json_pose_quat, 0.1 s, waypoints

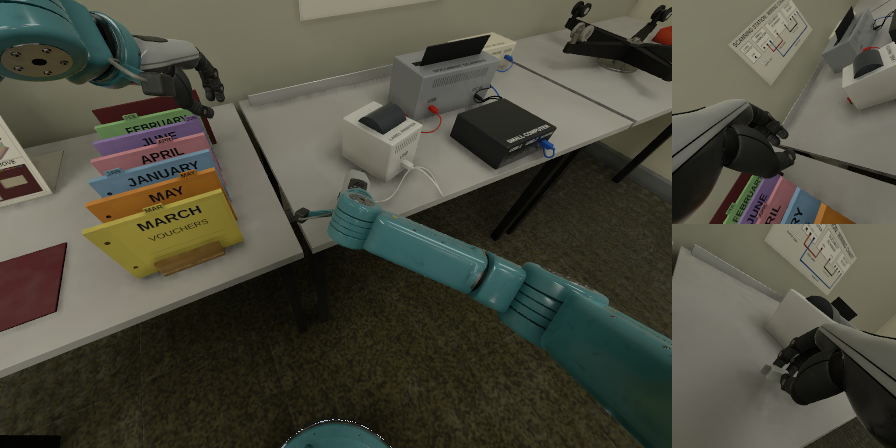R 617 -28 31, 37 6 -93, 90 -27 34, 1, tips 9 55 117, 25 69 125, 4 73 126. L 584 200 266, 25 -4 -97, -95 17 -26, 22, tips 18 -51 120, 21 -88 126, 4 -88 125. Base. Head 0 52. Camera 191 0 493, 62 0 -79, 0 -100 0
{"right": {"position": [0.617, -0.028, 0.031], "rotation": [0.089, 0.779, 0.597, 0.169], "gripper": 0.001, "thumb": [0.009, 0.055, 0.117], "index": [0.025, 0.069, 0.125], "middle": [0.004, 0.073, 0.126]}, "left": {"position": [0.584, 0.200, 0.266], "rotation": [0.084, -0.638, 0.759, -0.099], "gripper": 0.022, "thumb": [0.018, -0.051, 0.120], "index": [0.021, -0.088, 0.126], "middle": [0.004, -0.088, 0.125]}, "base": [0.000, 0.000, 0.000], "head": [0.001, 0.908]}

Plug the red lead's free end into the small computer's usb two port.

{"right": {"position": [0.620, -0.034, 0.030], "rotation": [0.114, 0.859, 0.474, 0.153], "gripper": 0.000, "thumb": [0.014, 0.071, 0.107], "index": [0.023, 0.058, 0.122], "middle": [0.005, 0.058, 0.121]}, "left": {"position": [0.583, 0.200, 0.266], "rotation": [0.081, -0.641, 0.757, -0.097], "gripper": 0.023}, "head": [-0.009, 0.905]}
